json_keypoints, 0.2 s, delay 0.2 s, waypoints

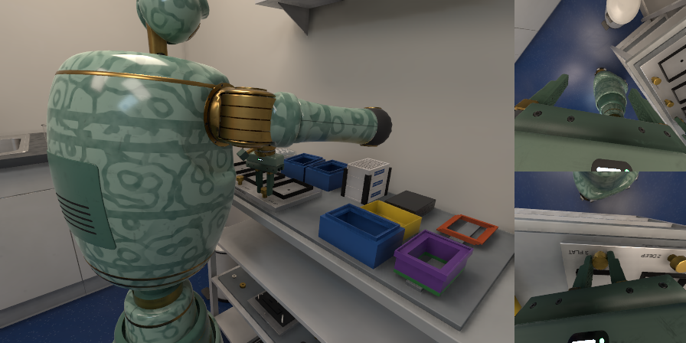R 332 -126 58, 1 -1 -100, 7 100 -1, 26. L 380 346 219, 0 0 -100, 29 -96 0, 110. Base. Camera -361 -533 400, 80 50 -33, 53 -85 1
{"right": {"points": [330.3, -125.4, 178.2, 330.4, -149.4, 58.3, 333.8, -103.3, 58.0]}, "left": {"points": [379.2, 345.1, 338.5, 398.4, 283.3, 218.4, 361.0, 407.8, 218.7]}, "base": [0.0, 0.0, 0.000]}

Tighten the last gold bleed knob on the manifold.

{"right": {"points": [330.8, -126.7, 177.9, 319.3, -136.4, 57.7, 346.8, -117.7, 58.2]}, "left": {"points": [378.6, 344.5, 338.7, 397.8, 282.7, 218.5, 361.6, 407.5, 218.8]}, "base": [0.2, -0.2, 0.000]}
